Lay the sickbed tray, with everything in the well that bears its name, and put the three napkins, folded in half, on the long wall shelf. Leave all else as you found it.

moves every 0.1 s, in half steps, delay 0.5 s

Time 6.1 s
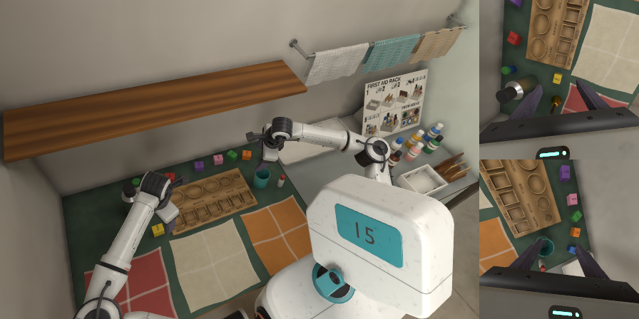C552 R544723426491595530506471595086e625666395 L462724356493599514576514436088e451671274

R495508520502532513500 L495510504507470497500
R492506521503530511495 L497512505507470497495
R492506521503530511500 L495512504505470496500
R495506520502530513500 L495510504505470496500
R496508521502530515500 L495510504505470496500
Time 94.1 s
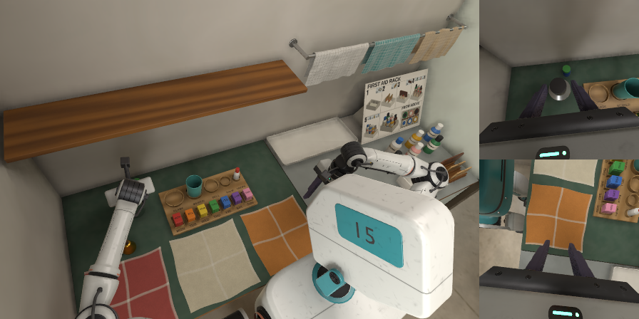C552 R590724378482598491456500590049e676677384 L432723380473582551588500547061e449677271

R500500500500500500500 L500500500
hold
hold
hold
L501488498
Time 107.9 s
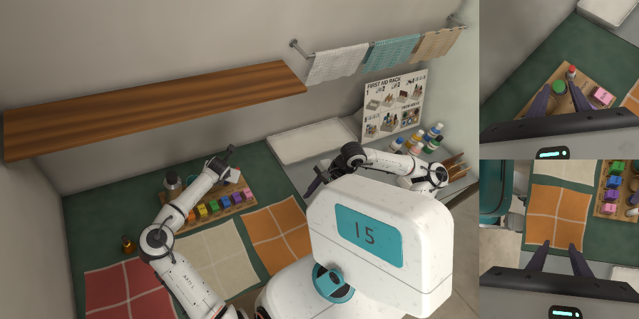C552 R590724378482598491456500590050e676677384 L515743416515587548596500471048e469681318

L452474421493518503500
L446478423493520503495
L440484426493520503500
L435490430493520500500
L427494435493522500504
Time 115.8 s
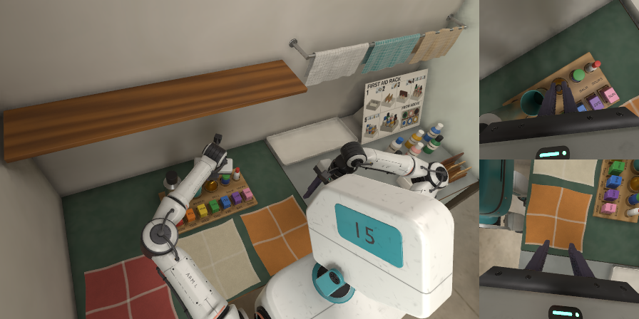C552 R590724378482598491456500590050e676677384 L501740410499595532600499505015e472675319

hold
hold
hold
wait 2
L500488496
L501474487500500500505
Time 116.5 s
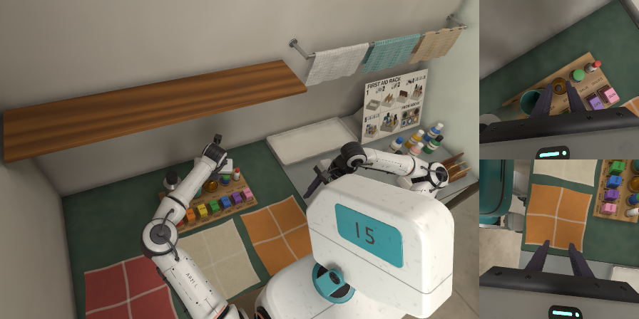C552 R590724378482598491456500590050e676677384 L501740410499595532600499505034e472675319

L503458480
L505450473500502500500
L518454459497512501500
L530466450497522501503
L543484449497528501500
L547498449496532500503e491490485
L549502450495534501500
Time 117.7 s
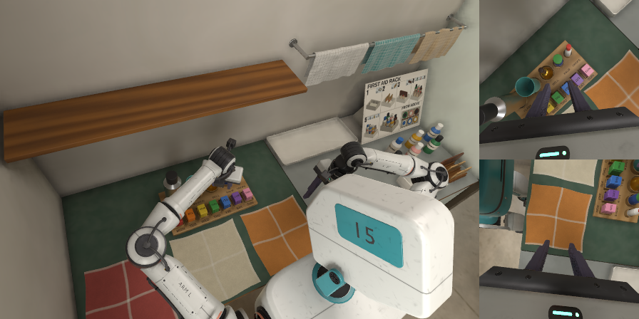C552 R590724378482598491456500590050e676677384 L512727393506595530598500481045e467668311

L549510450495532501500
R500502500500500500504 L546514451497532501504
R501512498 L545522453497532501500
R505528496500500500503 L545528453496532502500
R506548494 L544536454496532502500
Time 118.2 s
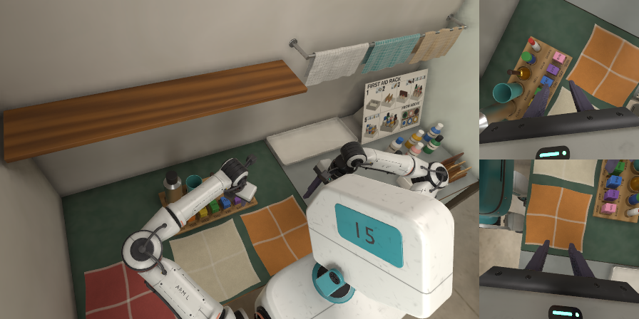C552 R590724378482598491456500590050e676677384 L526728379513596523586500450052e465668309

R509564494500502500505 L543542456497530501500
R511574490 L540546457497530501500e509514515
R511576490500502500507 L539548458499530502500
R509570494e512518491 L534550467499524502500
R505558496e509510494 L526552476497518501500
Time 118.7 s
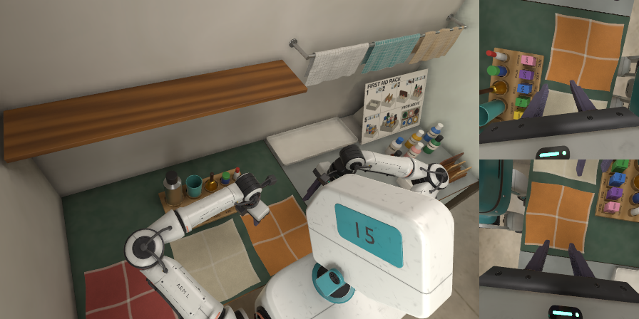C552 R591729377482598491456500590050e677678383 L539734366517597515567500425056e466671311

R502544497 L514544488
R501530498 L503532495500502500500
R500520500 L500522500
R500514500 L499516502
R500512500 L500512500
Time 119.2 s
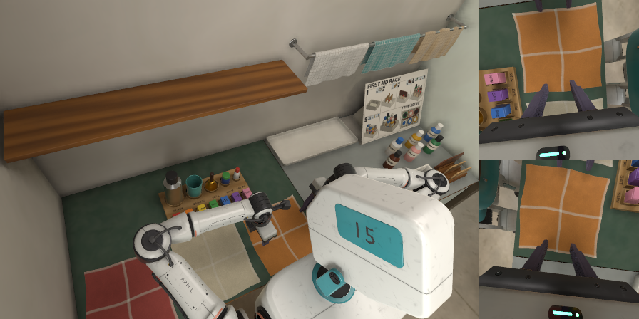C552 R593748375482598491457501590057e681685381 L549747355519598509545500411056e469675316

R500512500 L500512500
R499512502 L500512500
R499512502 L500512500
R500512500 L500512500
R500510500 L500512500
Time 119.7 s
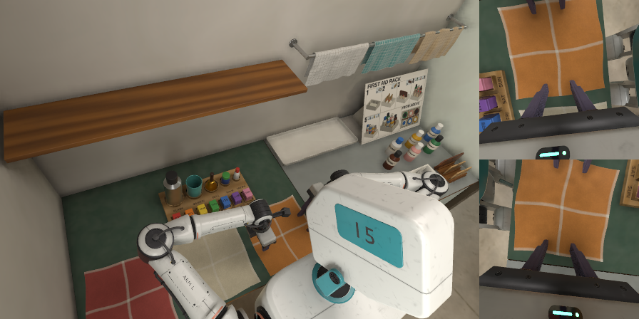C552 R593755375482598491457500590057e682687381 L550755354519598508543499410056e469680318

R500512500
hold
hold
R500510500500500500492 L500508500500500500493
R500508500500500500490 L500506500500500500490
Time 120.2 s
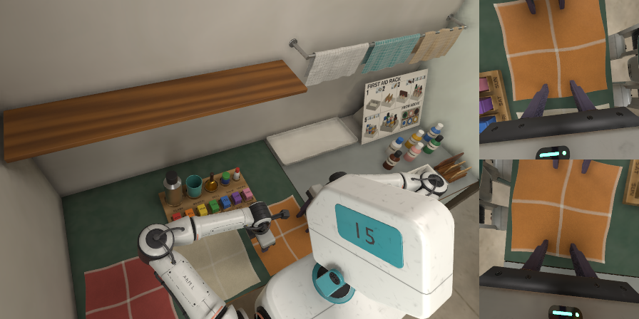C552 R593758375482598491457500590057e681688381 L550758354519598508543500410056e469681318

R502506501500500500490 L499506502500500500490
L499504502
L499504502500500500490
R500504500500500500490
hold
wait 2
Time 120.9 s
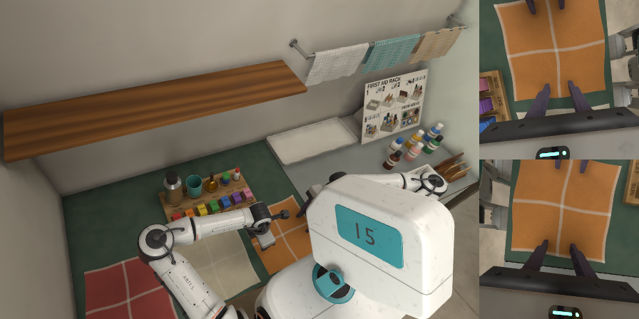C552 R593758375482598491457500590048e681688381 L550757354519598509543500410046e469682318

R502504501500500500497
hold
hold
R500504500500500500495 L498504499500500500493
hold
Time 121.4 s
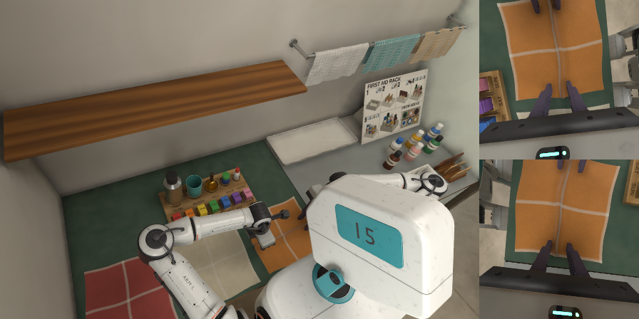C552 R593758375482598491457500590038e682688381 L550757354519598509543500410037e469682318

hold
L500504500499500502504
hold
hold
R502504501500500500494 L497504501500500500494
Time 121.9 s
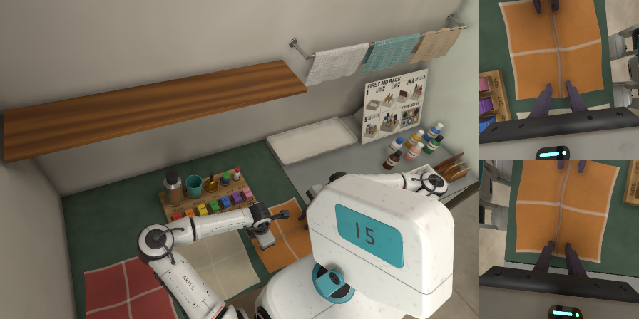C552 R593758375482598491457500590031e682688381 L550757354519598509543500410037e469682318

hold
R500504500500500500494
hold
hold
hold
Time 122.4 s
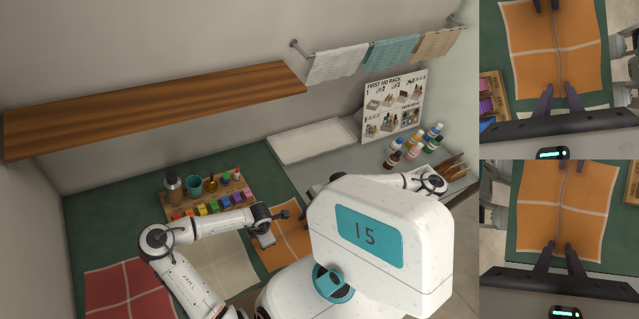C552 R593758375482598491457500590031e682688381 L550758354518598508543500410031e470681318

R501504503500500500492 L500504500500500500493
hold
hold
R501504503500500500494 L498504499500500500493
hold
hold
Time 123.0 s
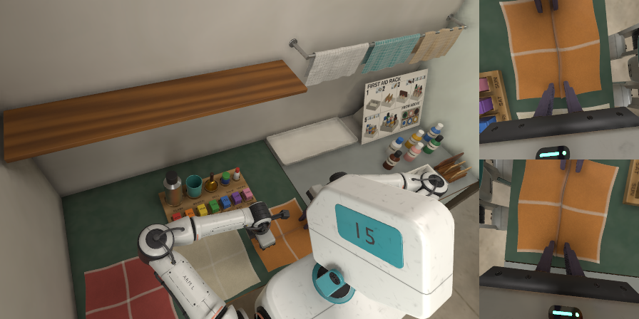C552 R593758375482598491457500590025e682688381 L550758354519598508543500410025e469682318

R501506503501500498495 L497504501497500501496
hold
R501506503
hold
hold
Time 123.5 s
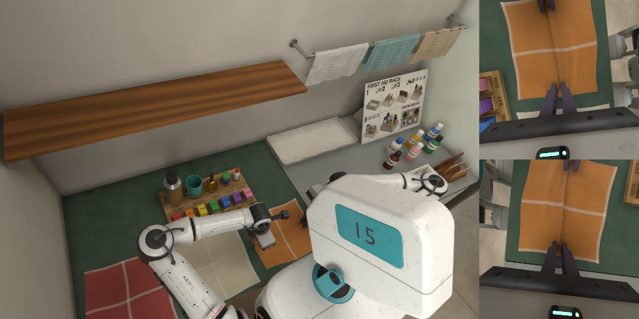C552 R593758375482598491457500590013e682688381 L550757354519598509543500410012e469682318

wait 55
R501494503 L497494501
R498484503 L497482501
R498470503 L496468502502500501495
R498458503500500500495 L498458503
R498456503 L498456503500500500500
R499456502 L500456504498500499495
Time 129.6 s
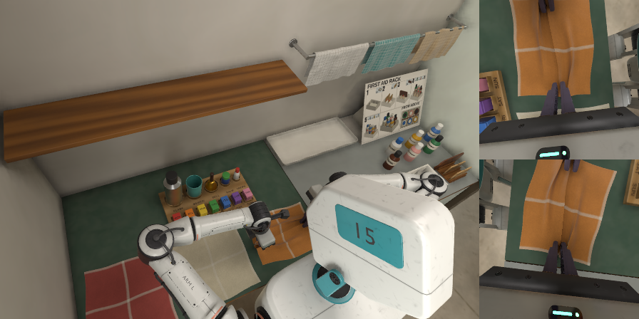C552 R593758375482598491457500590008e681688381 L551757354519598508543499410008e469682318

R499456502 L498456503
R499458502 L499456502
R499458502 L499456502
R499458502 L500456504
R498456503e496480500 L500456504e505472496
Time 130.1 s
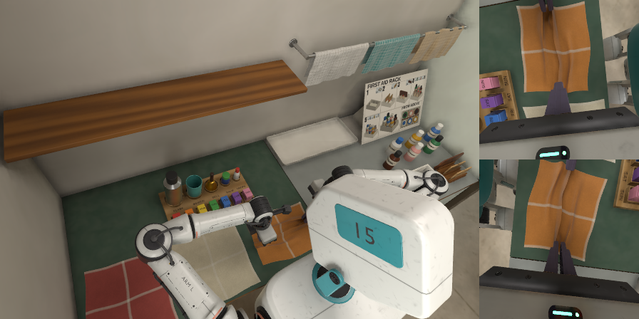C552 R593749376482598491457500590005e681686381 L550749355519598509543500410000e469677317

R498456503 L499458502
R501458503500500500500 L499458502
R498460503 L498458503
R499466502 L499466502
R499476502 L499478502
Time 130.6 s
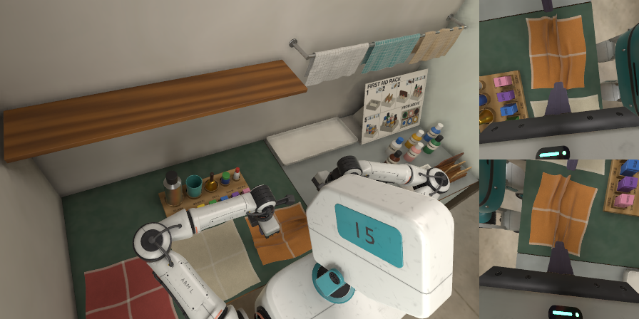C552 R593737376482598491457500590000e680682382 L549736356519598508543499410000e469672315

R499488502 L499488502
hold
hold
hold
hold
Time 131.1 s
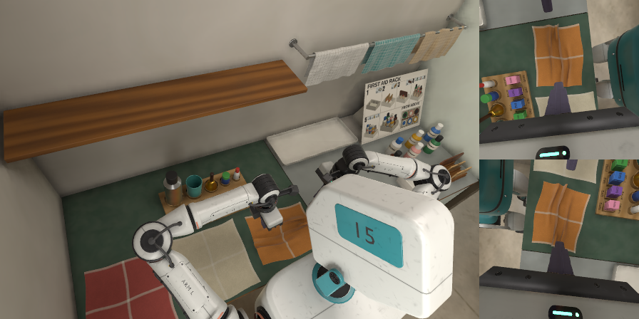C552 R593725377482598491457500590000e678678382 L549725356519598508543499409000e471666314

hold
R500502500 L502502501
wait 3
R501512498500502500514 L500512500500500500514
R503526495500502500525 L501526498500502500525
R504542493500502500500 L502544497
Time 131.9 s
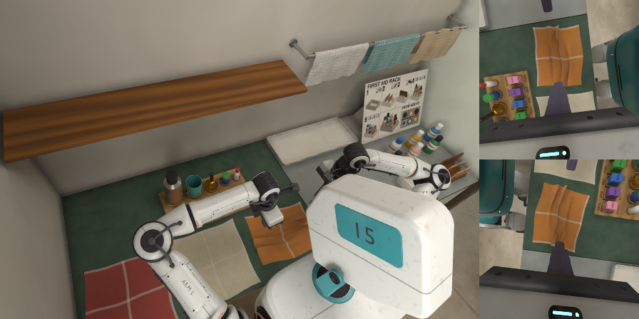C552 R592724377482598491457500590000e678678382 L549723357519598508542499409000e471665314

R505558491500504500540 L504558498500504500540
R506572490500504500525 L505570496500506500540
R506578490500504500512 L505576496500504500538
R504572493 L502574497500502500500
R503564495e509514494 L501566498502502501500e499526506
R502554497 L499554497e498520503
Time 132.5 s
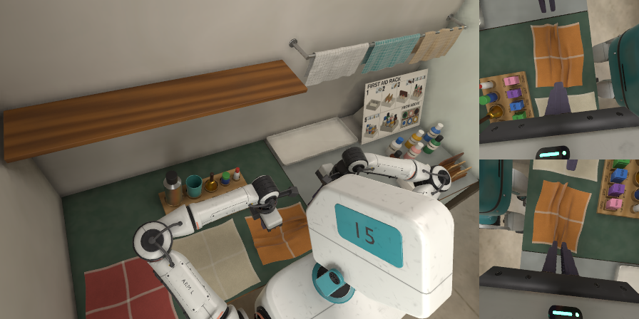C552 R593730376482598492458500591021e679680382 L549729356519598508542499409000e470668315

R500544500 L498544499e498522503
R500532500500502500500 L499532502e499514502
R500520500 L500522500
R502514501 L500514500
R500512500 L500512500
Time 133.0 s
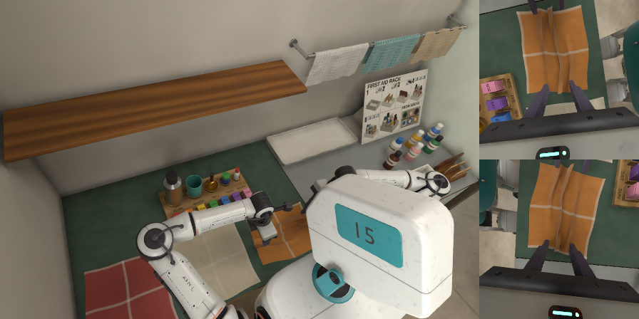C552 R594750374482598492461501592052e682686380 L550749355519598507538499408052e470678317

hold
R500506500 L500504500
hold
hold
R500506500499500502494 L500504500500500500493
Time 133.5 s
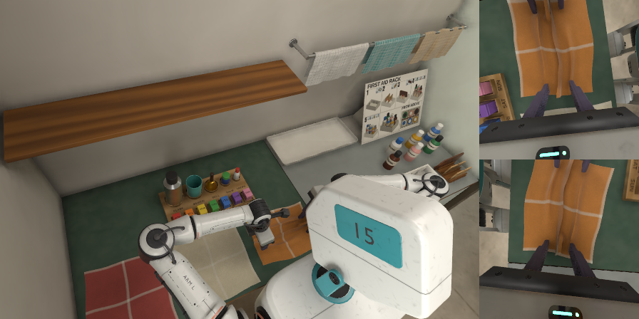C552 R594758374482598492461500592052e683688380 L550757355519598507538500408052e470681318

hold
R500506500500500500500
L500504500498500499504
hold
L500504500500500500500
R500506500500500500494 L500504500500500500495
hold
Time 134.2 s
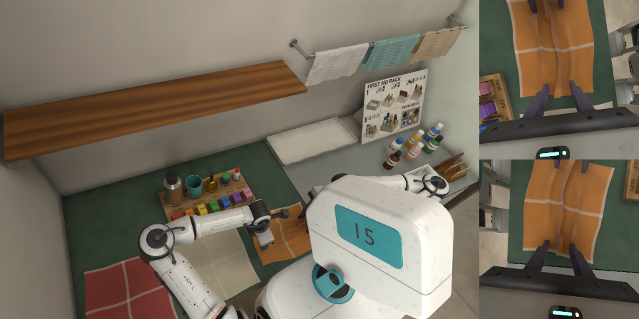C552 R594758374481598492461500592052e683689379 L550757355519598508538500408052e470682318

hold
hold
hold
hold
R499506502500500500494 L500504500500500500495
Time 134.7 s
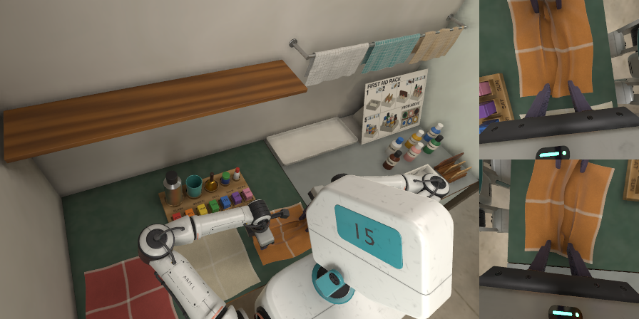C552 R594758374481598492462500592042e683689380 L550757355519598508538500408046e470682318

hold
hold
hold
hold
hold
R500506500500500500494 L500504500500500500494
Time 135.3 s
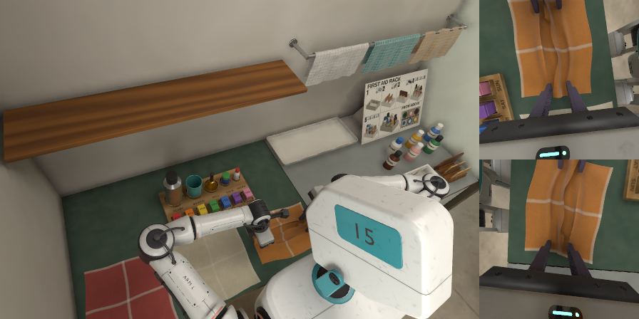C552 R594758374481598492462500592042e683689379 L550757355519598508538500408037e470682318

hold
hold
hold
hold
hold
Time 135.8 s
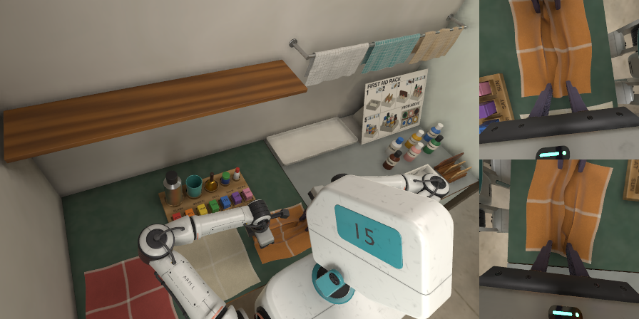C552 R594758374481598492462500592036e683689380 L550757355519598508538500408036e470682318

R500506500500500500495 L500504500500500500494
hold
hold
hold
R499504502500500500493 L500504500497500501495
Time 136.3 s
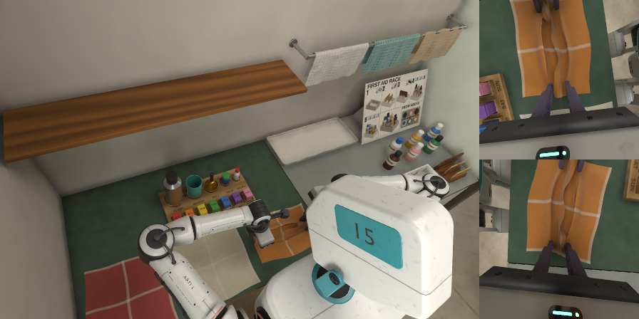C552 R594758374481598492462500592031e683689380 L550757355519598508538500408031e470682318

hold
L500504500500500500500
hold
R499504502500500500495 L500504500500500500494
hold
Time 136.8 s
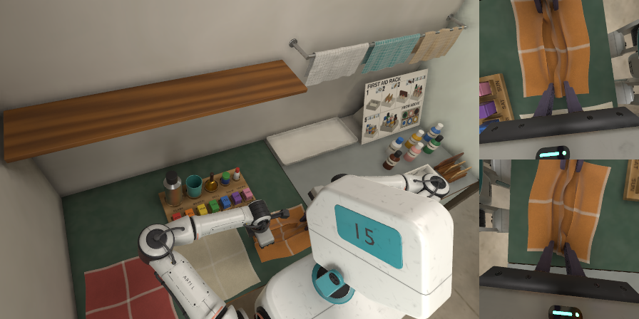C552 R595758374482598492462500592020e683689380 L550757355519598508538500408020e470682318

hold
hold
R499504502500500500495 L500504500500500500495
hold
L498502499
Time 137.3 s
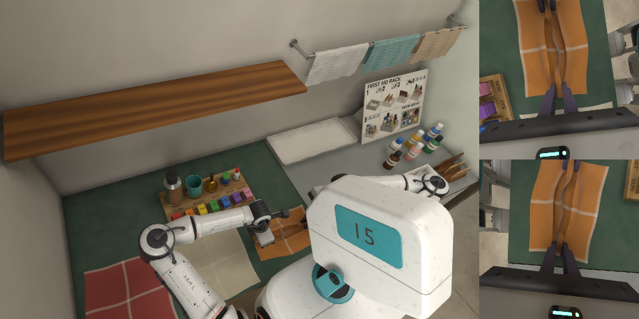C552 R594758374482598492462500592015e683689380 L550757355519598508538500408015e470682318

hold
R500504500500500500495 L500502500498500499497
L500502500498500499497
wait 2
R500504500500500500495
hold
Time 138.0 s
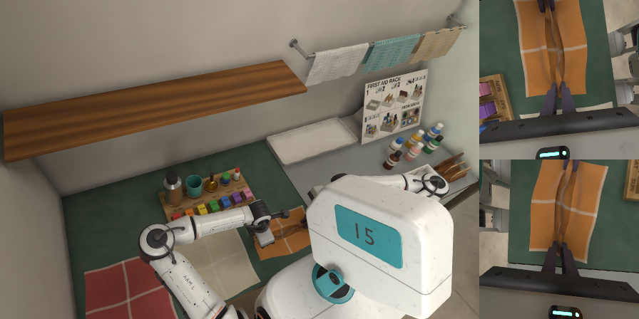C552 R594758374482598492462500592010e683689380 L550757355519598508538500408007e470682318

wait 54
R500500500 L498500499
R500498500 L500496500
R500496500 L500494500
R500492500 L500492500
R500492500 L500492500
R500492500 L500492500
R500492500 L500492500
R499492502 L500492500
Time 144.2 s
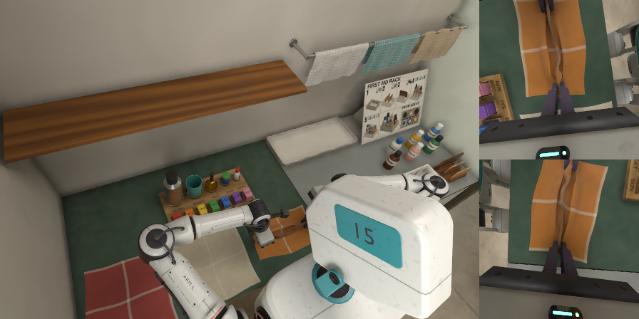C552 R594758374482598492462500592009e683688380 L550757355520598507538499408006e470682318

R499492502 L500492500
R500492500 L500492500
R501494498 L500492500
R500494500 L500494500
hold
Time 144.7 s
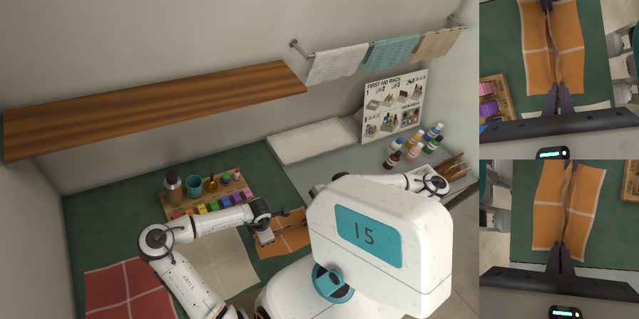C552 R595756374482598492462500592003e683688380 L550755355520598507538499408006e470681318

hold
L500500500
hold
hold
hold
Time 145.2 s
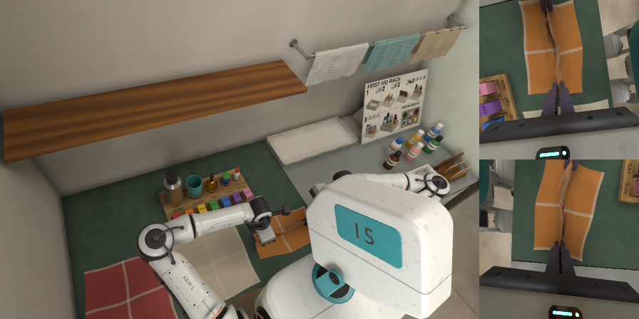C552 R594753374482598492462500592003e683687380 L550753355520598507538499408006e470680318

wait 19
R500504500500498500500 L500504500
R500510500 L500508500500498500500
R499512502 L500512500
R499512502 L500514500
R499512502500498500500 L500512500500498500500
R499510502500498500516 L500508500500498500513
L500506500
R499502502500498500536 L500502500502498501532
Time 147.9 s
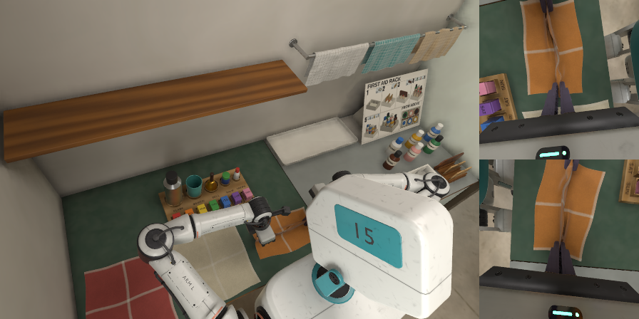C552 R594755374482598492461500592003e683688380 L550754355520598507539499408006e470680318

R500502504
R499502506500498500500 L500500500500498500500
hold
hold
R500504500 L499504502
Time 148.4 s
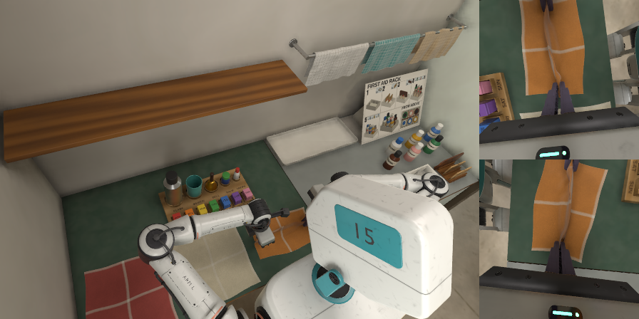C552 R594757375482598492460500591003e682688380 L550756355519598507540499408014e470681318

R500506500 L499506502
R500508500 L500508500
R501508498 L501508498
hold
hold
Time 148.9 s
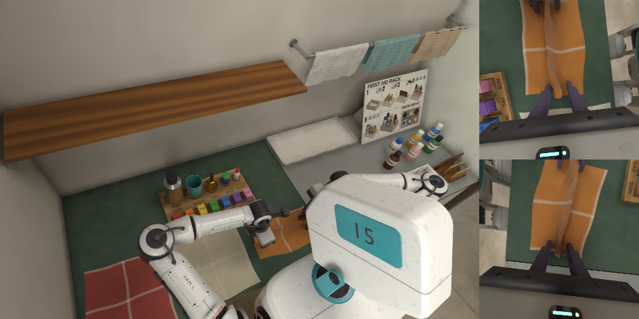C552 R594757375482598491458500591039e682688380 L550756355519598508541500409038e470681318

hold
R500506500500500500515 L500504500500500500515
hold
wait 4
R501506498498500499515 L501504498498500499515
hold
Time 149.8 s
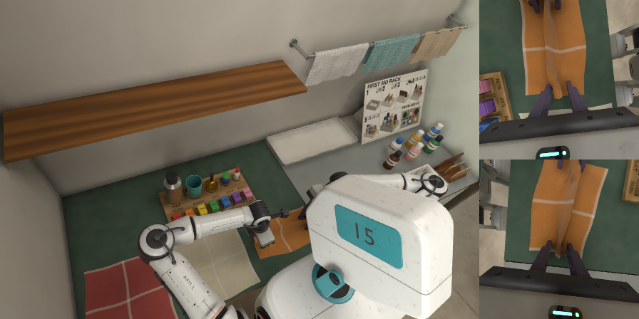C552 R594758375482598492458500591038e682689380 L550757355519598508541500409038e470682318

hold
hold
R501506498500500500515 L499504497499500502515
hold
L500504500
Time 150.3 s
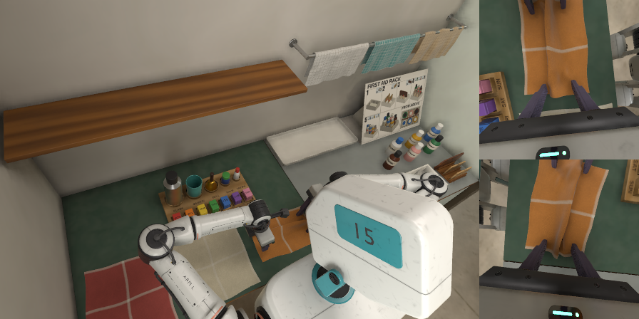C552 R594758376482598492458500591067e682689381 L550757356519598508541499409067e470682318

hold
R502506497500500500516 L500504500500500500516
hold
hold
hold
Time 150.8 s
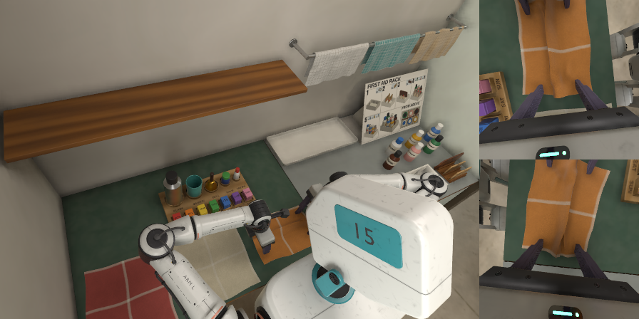C552 R594758376482598492459500591082e682689381 L550757355519598508541500409082e470682318

R501506498498500499516 L498504499500500500515
hold
hold
hold
R500506500500500500515 L500504500500500500515
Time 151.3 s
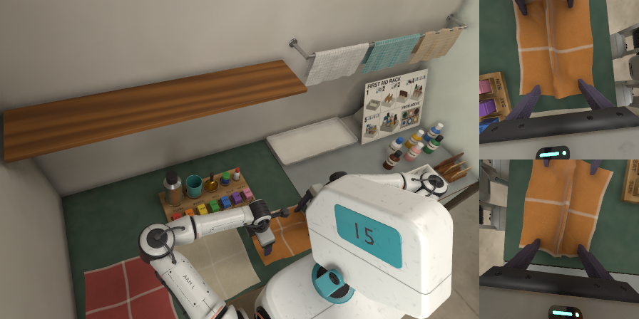C552 R594758376482598492459500591097e682689381 L550757356519598508541500409098e470682318

hold
hold
hold
hold
hold
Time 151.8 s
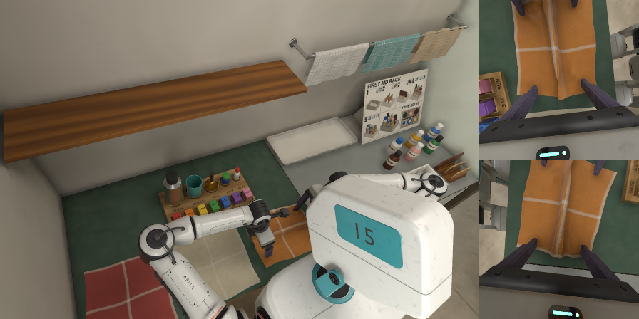C552 R594758376482598492459500591113e682689381 L550757356519598508541500409112e470682318

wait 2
R502500497 L499498497
R502494497 L499492497
R501488498 L500486500
R500486500499500502471 L500486500500500500471
hold
R500498500500500500460 L502498501500500500460
R501500498500500500460 L500500500500502500460
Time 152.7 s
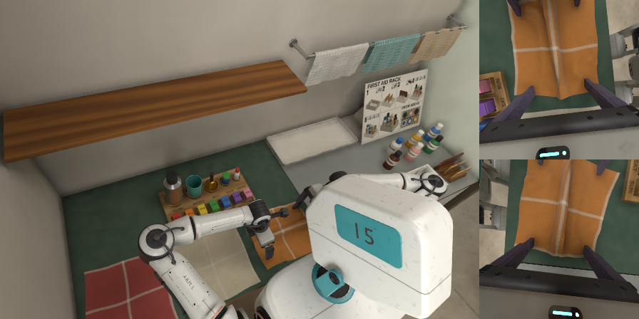C552 R594758376482598492458500591128e682689381 L550757355519598508541499409127e470682318

R501500498500502500460 L500500500500502500460
R501502498500502500460 L500500500500500500460
R501502498500500500461 L500500500500500500460
L500500500500500500477
hold
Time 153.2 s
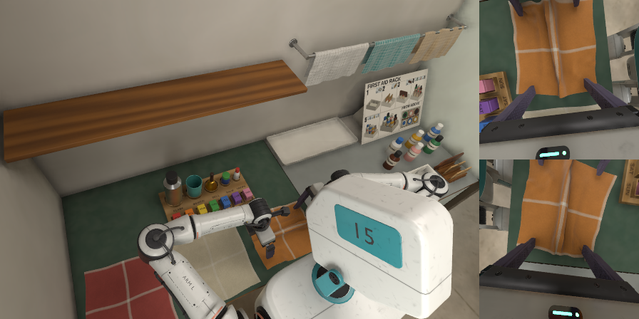C552 R594756375482598491458500591111e682688380 L550755355519598508541499409115e469681318

R500504500 L500504500
R500508500 L500508500
R500508500 L501510498
R500508500 L500510500
R500510500 L500510500
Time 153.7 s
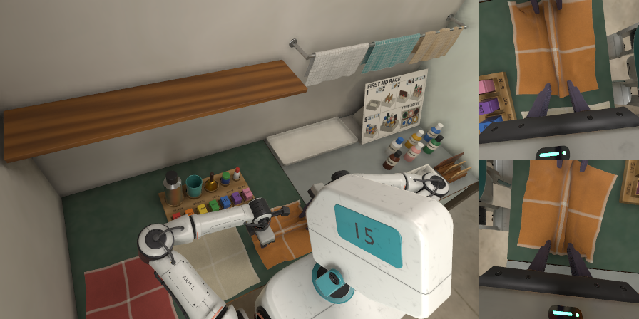C552 R594756375482598492459500591042e682688380 L550755355519598508541499409042e469681318

R500508500 L500510500
R500504500
hold
hold
R500506500500500500493 L500504500500500500493
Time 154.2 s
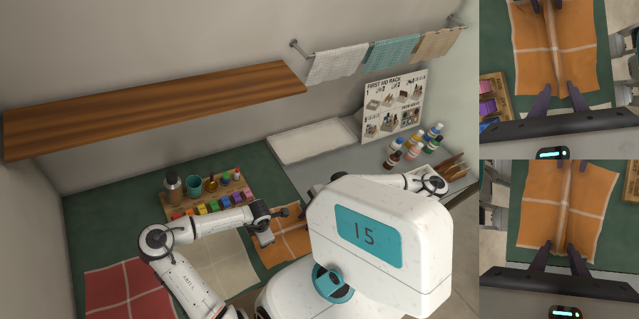C552 R594758375482598491459500591042e682689380 L550757355519598508541500409042e469682318

hold
hold
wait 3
R499504502500500500495 L500504500500500500495
hold
hold
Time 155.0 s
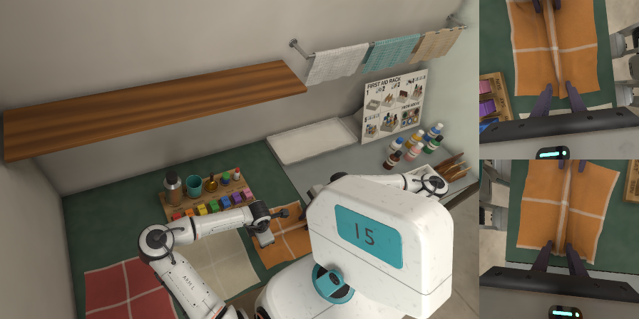C552 R594758375482598492459500591036e682689380 L550757355519598508541500409036e469682318

hold
R499504502500500500494 L500502500500500500494
hold
hold
hold
R500504500500500500495 L499504502500500500495
